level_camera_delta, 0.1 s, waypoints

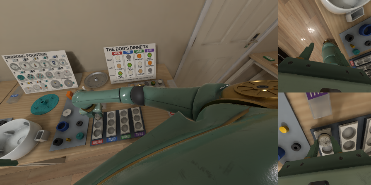R -275 585 243, 0 100 -1, 99 0 16, 39. L -535 477 -40, 0 100 0, 55 0 83, 69. Base. Camera 637, 0 80 60, 100 0 0

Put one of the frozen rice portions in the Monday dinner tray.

R500512499500500500514 L500499500 B500500500
